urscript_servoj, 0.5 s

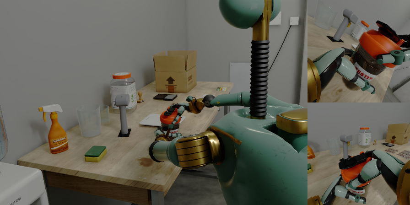R joints 95 15 73 52 98 16 -118, 620 1 124, 21 73 -65, 98 -15 15, 81, tips 12 -5 104, 17 97 99, 3 96 102. L joints 68 8 88 36 97 -13 -111, 635 -1 51, 43 -89 -17, -90 -44 0, 81, tips 13 18 100, 18 -96 101, 3 -96 102. Torso joints 677. Camera -534 519 575, 90 -34 -28, -38 -92 -7
servoj([1.6569, 0.2587, 1.2709, 0.9004, 1.7055, 0.2762, -2.0643]) # right
rq_move(0) # right
set_thumb([0.012, -0.005, 0.104]) # right
set_index([0.017, 0.097, 0.099]) # right
set_middle([0.003, 0.096, 0.102]) # right
servoj([1.1926, 0.1317, 1.5326, 0.6220, 1.6898, -0.2271, -1.9382]) # left
rq_move(0) # left
set_thumb([0.013, 0.018, 0.100]) # left
set_index([0.018, -0.096, 0.101]) # left
set_middle([0.003, -0.096, 0.102]) # left
set_torso([0.677])

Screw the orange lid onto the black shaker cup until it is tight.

servoj([1.5763, 0.2000, 1.4353, 0.7259, 1.8415, 0.3870, -2.3388]) # right
rq_move(21) # right
set_thumb([0.012, 0.023, 0.106]) # right
set_index([0.016, 0.081, 0.104]) # right
set_middle([0.004, 0.079, 0.105]) # right
servoj([1.1918, 0.1358, 1.5362, 0.6296, 1.6983, -0.2262, -1.9509]) # left
set_thumb([0.013, 0.016, 0.100]) # left
set_index([0.018, -0.095, 0.101]) # left
set_middle([0.003, -0.095, 0.102]) # left
